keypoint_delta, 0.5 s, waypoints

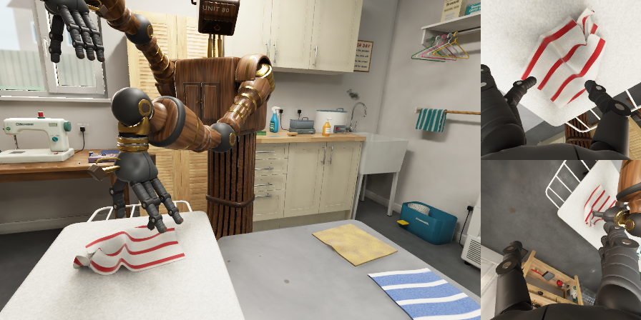R -404 -89 628, 0 100 0, 88 0 -47, 126, tips 0 -75 145, 23 74 147, 0 74 147, -23 74 147. L -221 256 488, -3 100 -6, -88 0 47, 79, tips 0 49 145, 23 -103 129, 0 -48 147, -23 -103 129. Camera 1220, 1 24 97, 100 -3 0

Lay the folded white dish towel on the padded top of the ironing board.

R500500500 L513519510525501539488498477t500501500i500500500m500500500r500500500
